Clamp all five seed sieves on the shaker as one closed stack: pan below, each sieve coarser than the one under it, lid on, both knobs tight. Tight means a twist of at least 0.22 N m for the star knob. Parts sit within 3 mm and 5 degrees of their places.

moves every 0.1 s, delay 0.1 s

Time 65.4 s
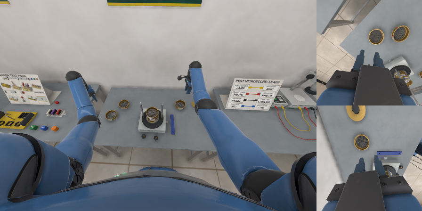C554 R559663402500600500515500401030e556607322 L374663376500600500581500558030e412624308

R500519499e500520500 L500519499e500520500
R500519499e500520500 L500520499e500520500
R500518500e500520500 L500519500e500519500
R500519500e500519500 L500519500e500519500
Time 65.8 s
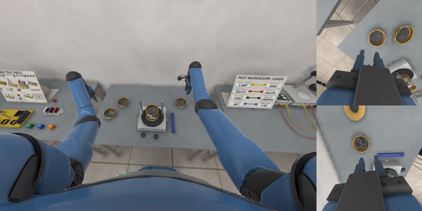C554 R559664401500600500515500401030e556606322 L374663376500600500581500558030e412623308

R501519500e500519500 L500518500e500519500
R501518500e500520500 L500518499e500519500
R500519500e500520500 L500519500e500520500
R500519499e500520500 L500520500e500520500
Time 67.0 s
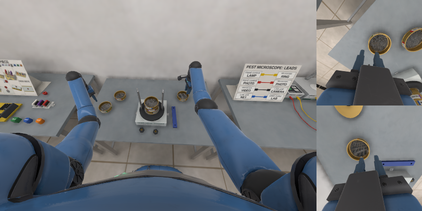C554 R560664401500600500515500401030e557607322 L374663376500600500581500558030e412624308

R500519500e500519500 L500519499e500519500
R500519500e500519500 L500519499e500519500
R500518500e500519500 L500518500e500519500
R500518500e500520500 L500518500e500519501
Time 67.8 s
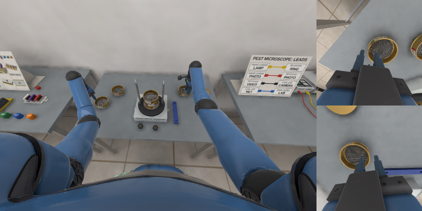C554 R559662401500600500515500401030e557607321 L374662376500600500581500558030e412624308

Re500504500 L500503499e500504500
hold
R500501499
hold
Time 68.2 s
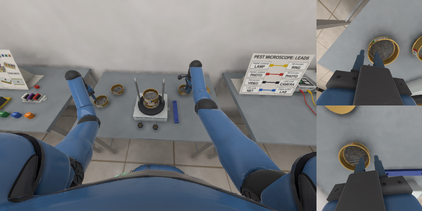C554 R559662402500600500515500401030e557607322 L374661376500600500581500558030e412624308

hold
R500502500 L500502500
R500504499500500500503 L500504499500500500503
R500506499 L500507499
R499510500500500500496 L500510499500500500496
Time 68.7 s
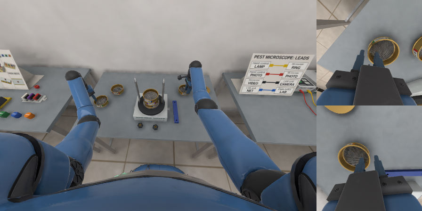C554 R559663401500600500515500401031e557607322 L374663376500600500581500558030e412624308

R499514501 L500514499
R499516501500500500491 L500516500500500500491
R499514500 L500515500
R499511500 L501511500
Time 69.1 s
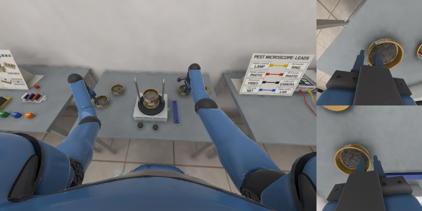C554 R559669402500600499515499401024e556606322 L374669375500600499581500558025e413625307

R500508500 L500507499
R500504500 L500505499
R500502500
hold
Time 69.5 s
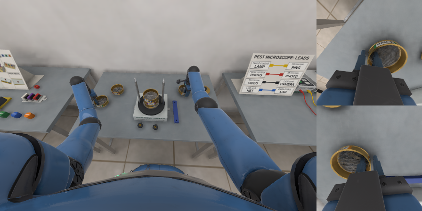C554 R559672402500600500515500401024e556605323 L374672375500600500581500558024e413626307

hold
R501499500500500500476 L500500500500500500476
hold
hold
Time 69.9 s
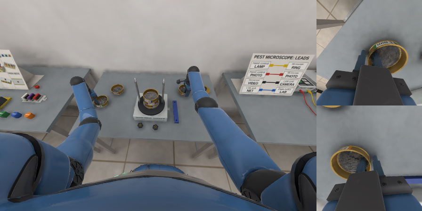C554 R559672402500600499515499401024e556605323 L374672375500600500581500558024e413626307

hold
hold
hold
hold
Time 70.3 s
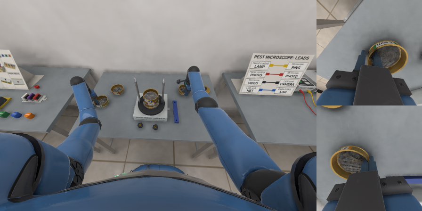C554 R559672402500600500515500401005e556605323 L374672375500600500581500558024e413626307

hold
hold
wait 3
R499499499 L500498500
R499496499e500499499 L500495500e500497500
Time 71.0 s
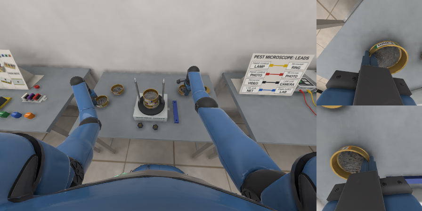C554 R559672402500600500515500401004e556605323 L374672375500600500581500558005e413626307

R500491500e500493500 L500491500e500492500
R501487500e500487500 L500487499e500487500
R501483499e500484499 L500483499e500483500
R500479499e500482499 L500480499e500481500
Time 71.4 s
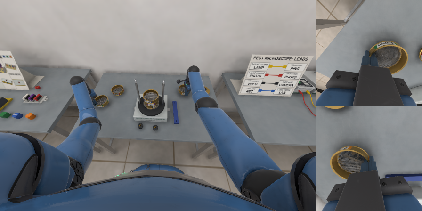C554 R559672402500600499515499401004e556604322 L374672375500600499581500558005e413625307

R500477500e500482499 L500477500e500480500
R500475500e500483499 L500475500e500480501
R500477500e500483499 L500477500e500481500
R500481500e500482499 L500480499e500481500
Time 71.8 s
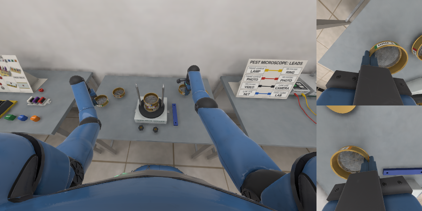C554 R559670402500600500515500401004e556605322 L374670375500600500581500558005e413625307

R500481500e500482499 L501481499e500481500
R500481500e500482499 L500481500e500481500
R500482500e500482499 L500482500e500481500
R500480500e500482499 L500480499e500481500
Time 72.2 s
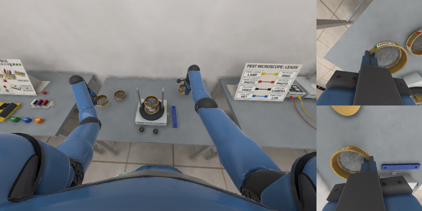C554 R559670402500600499515499401004e556604322 L374670376500600500581500558005e413625307

R500480500e500482499 L500480499e500481499
R500481499e500482499 L500481499e500481500
R500481499e500482499 L500481500e500481500
R500480500e500482499 L501480500e500481500
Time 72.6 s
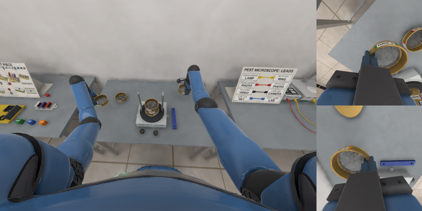C554 R559670402500600499515499401004e556605322 L374670375500600500581500558005e413625307

R500481500e500482500 L501480500e500481500
R500481500e500482499 L500481499e500481500
R500480500e500482499 L500481499e500481500
R500480500e500482499 L500481499e500481500
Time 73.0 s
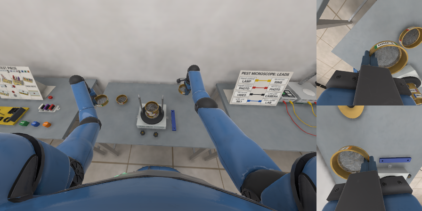C554 R559670402500600499515499401004e556604322 L374670375500600499581500558005e413625307

R500481499e500482499 L500480500e500481500
R500481499e500482499 L500481500e500480500
R500480500e500481499 L500480500e500480500
R500480500e500481500 L500480499e500481500
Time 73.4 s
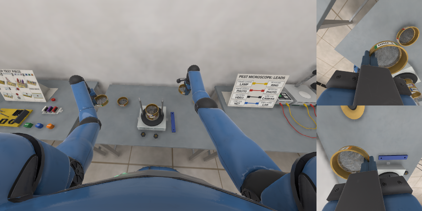C554 R559670402500600499515499401004e556606322 L374670375500600500581500558005e413626307

R500481500e500482500 L500481499e500481500
R500481500e500482499 L500481499e500481500
R500480500e500482499 L500480500e500481500
R500480500e500483499 L500480500e500481500
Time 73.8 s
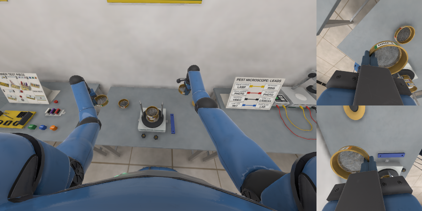C554 R559670402500600499515499401004e556604322 L374670375500600500581500558005e413625307

R500482499e500483499 L501482499e500482500
R501481499e500482499 L501480499e500481500
R501480500e500481500 L500480500e500480500
R500481500e500481500 L500481500e500481500
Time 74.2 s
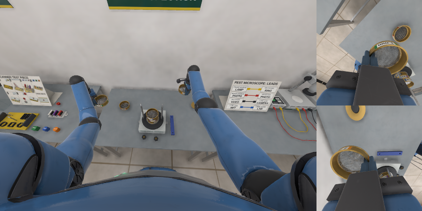C554 R559670402500600499515499401004e556604322 L375670375500600500581500558005e413625307

R500481499e500482499 L500481499e500481500
R500481500e500481499 L500481499e500481499
R500485500e500480500 L500485499e500481499
R500489500e500484500 L500490499e500485499
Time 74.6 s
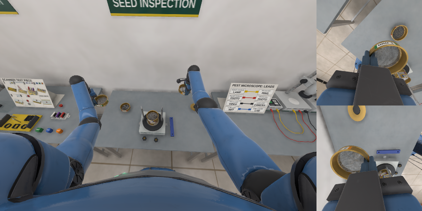C554 R559671402500600499515499401004e556605322 L374671375500600500581500558005e413626307

R500493500 L500493500
hold
hold
hold
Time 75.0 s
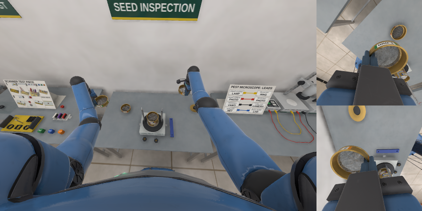C554 R559672402500600499515499401004e556605323 L374672375500600500581500558005e413626307

hold
R500498499501500500500
L501499498
L504500497
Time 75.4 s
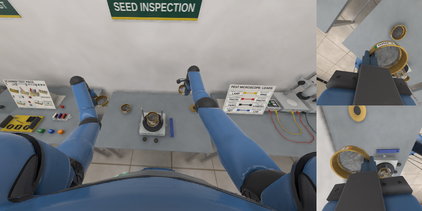C554 R559672402500600500515500401004e556606322 L374672375500600500581500558005e413626306

L508502494500498500500
L515504490500497500500
L522506486500496500500
L530509481500495499500
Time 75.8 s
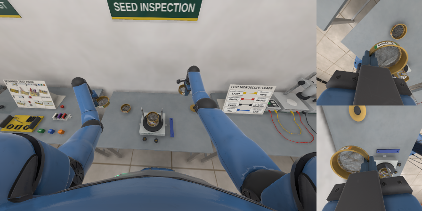C554 R559672402500600500515500401004e556606322 L378673373500600500580500560005e416630304

L535510478500494499500
L537509477500494500500
L538509476500494500500
L538511476500494499500
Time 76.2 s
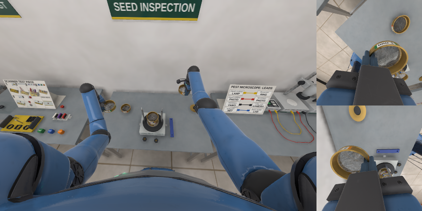C554 R559672402500600500515500401004e556606322 L393677364500600500574500567005e425640294

L537512477500494499500
L536511477499493500500
L535510477499493500500
L536511476500494499500
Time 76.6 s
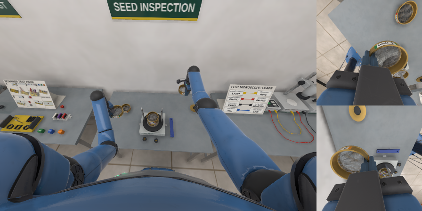C554 R559672402500600500515500401004e556606322 L409682354499600500567500574005e434648282

L537511476500494499500
L538510478500494499500
L539510481500494499500
L541509484500494500500
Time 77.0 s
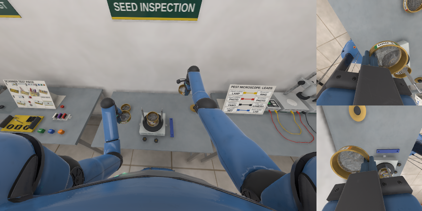C554 R559672402500600500515500401004e556606322 L426687344500600500560500580005e441653269

L541508486500494500500
L541507486500494499500
L542507486500494499500
L542507487500494499500
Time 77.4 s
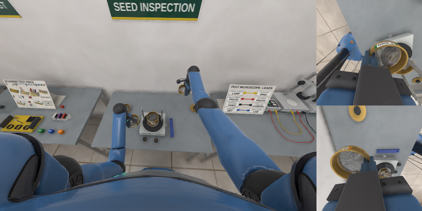C554 R559672402500600500515500401004e556606322 L444691337500600500552501585005e446655260

L541507490500494499500
L542507499500495499500
L542506508500497499500
L539504518
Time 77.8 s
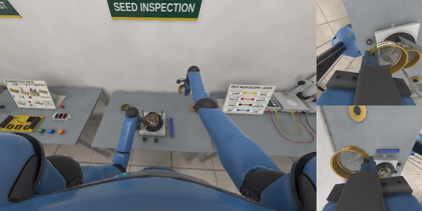C554 R559672402500600500515500401004e556606322 L465695334500600499544501590005e449655260

L534503527
L527503535
L520503537501499500500
L511502532
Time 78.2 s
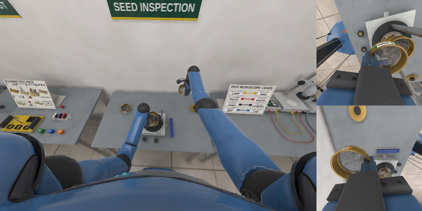C554 R559672402500600500515500401004e556606322 L478697344500600499543501590005e453653270

L504501525
L501501517
L500500510
L500499504
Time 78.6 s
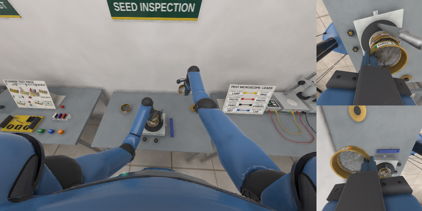C554 R559672402500600500515500401004e556606322 L481698356500600499542501591005e457649280

L500499501
hold
hold
L499500500
L499502500
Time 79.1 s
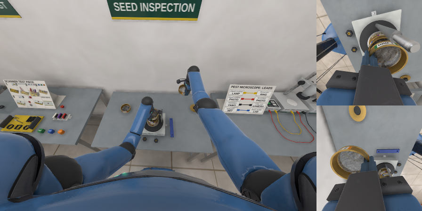C554 R559672402500600500515500401004e556606322 L481699357500600500542500591005e457649281

L499506501
L499509501
L499510500
L500510500
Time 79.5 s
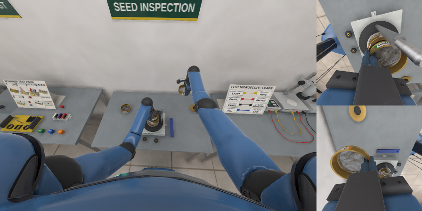C554 R559672402500600500515500401004e556606322 L481702357500600500542500591005e457649282

L500509500
L500507499
L500504499
L500502499
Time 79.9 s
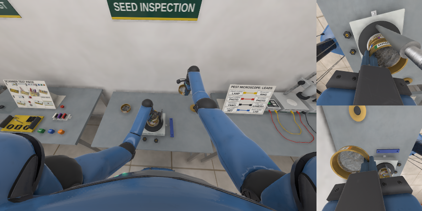C554 R559672402500600500515500401004e556606322 L481706357500600500542500591005e456649281

hold
L500500500
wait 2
L500500499500500500521
hold
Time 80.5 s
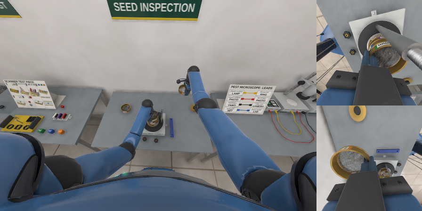C554 R559672402500600500515500401004e556606322 L481706357500600500542500591005e456649281

L500499499
hold
hold
hold
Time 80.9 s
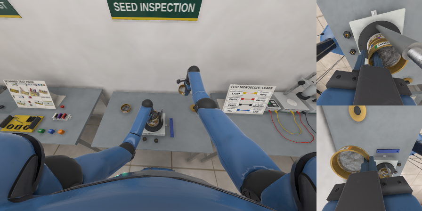C554 R559672402500600500515500401004e556606322 L481706357500600500542500591026e456649281

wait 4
L500496500
L500490499
L500482497
L500476493500500500504
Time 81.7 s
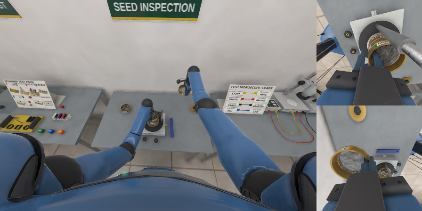C554 R559672402500600500515500401004e556606322 L481702357500600500542500591026e456649281

R499500496 L497477481
R498502491500499500500 L492482469
R495504483 L480489468
R493505476500498500500 L467494474499498500500
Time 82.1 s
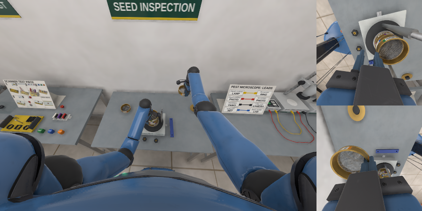C554 R558673398500600500516500401004e555613318 L476694346500600500543500591030e453652271

R491509467500497500500 L457497486499497500500
R490511460500497500500 L452498497500497500500
R489512458500497500500 L452498502500497501500
R489512458499497500500 L454496504500497501500
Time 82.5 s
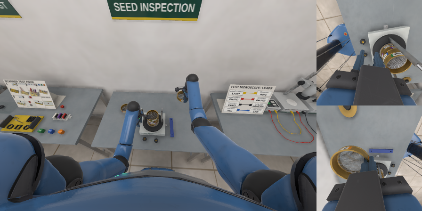C554 R554677382500600501520501402004e554632302 L457693343501600500538500592030e448654266

R489512458499497500500 L456494508500496501500
R489512457499496500500 L458491513500495501500
R489512457500496500500 L465486522500495500500
R489512458500497500500 L472482531500494500500
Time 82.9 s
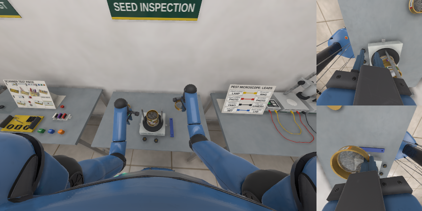C554 R549682365500600500525500403004e552642290 L440689348500600500533500595030e445653270

R490511459499497500500 L476481536500494501500
R489511460499497500500 L477481537500494501500
R484510461500497501500 L479480537500493500500
R477507463500497501500 L480480537500493500500
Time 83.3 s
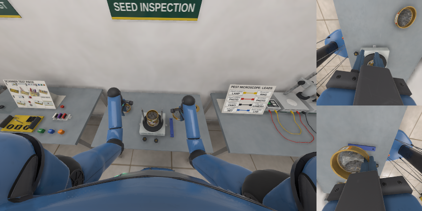C554 R543687345500600500530500405004e551652268 L428680366501600499522500598030e439645290

R468504471 L479479537500494501500
R460503480 L478479537501494501500
R456501484 L478480538501494500500
R455500486 L479481538500494500500
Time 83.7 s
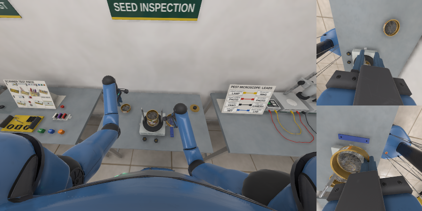C554 R526689335500600500532500405004e548654261 L419671383500600499513501599030e434633307

R455501487 L480481538500495500500
R456501490 L481481537501495500500
R457501498 L485484532501495500500
R459501507 L489488525501496500500
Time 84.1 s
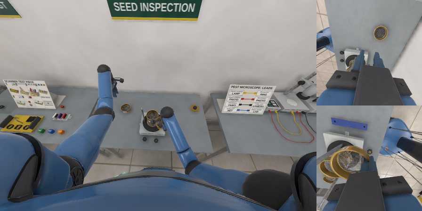C554 R507690331500600500532500405004e542653262 L411664398501600499505501600030e429615322

R463501518 L493492516
R468501528 L497496509501499501500
R476502535 L499498504
R484502539
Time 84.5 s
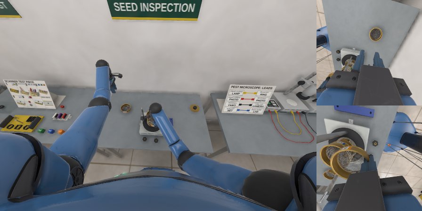C554 R493691342500600499532499405004e533647275 L409661403500600500502500600030e428608326

R492502535 L500500500500500500500
R497501529
R500500520501500500500
R501500512
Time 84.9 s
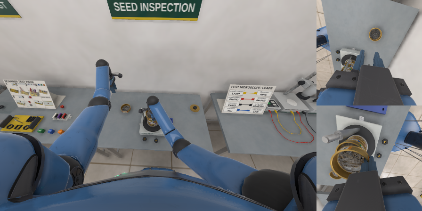C554 R490692354500600499532499405004e529641285 L409661403500600500502500600030e427608326

R501500505
hold
hold
hold
R500501500
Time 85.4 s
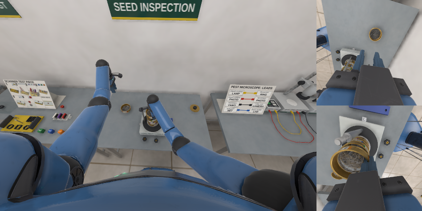C554 R490692356500600500532500405004e529640286 L409661403500600500502500600030e427608326

R500503501
R501505502
R501508503
R500510502
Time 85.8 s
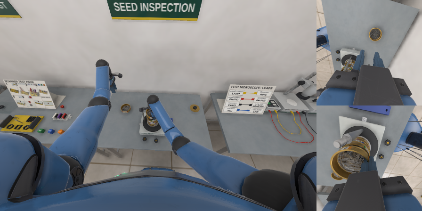C554 R491695357500600500532500405004e529640287 L409661403500600500502500600030e427608326

R500510500
R500508499
R500506500
R500504500
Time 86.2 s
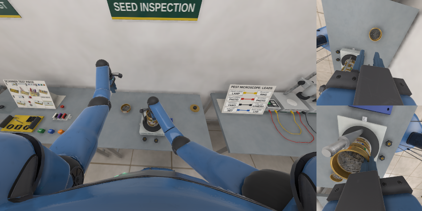C554 R491698357500600500532500405004e529640286 L409661403500600500502500600030e427608326

R500502500
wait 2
R500500499
R500500499500500500522
hold
R501500499
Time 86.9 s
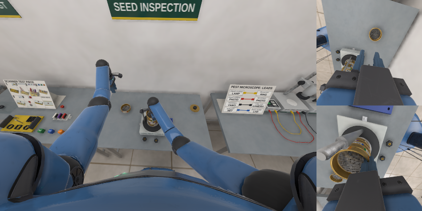C554 R491699357500600500532500405006e529640286 L409661403500600500502500600030e427608326

hold
hold
hold
R500496500
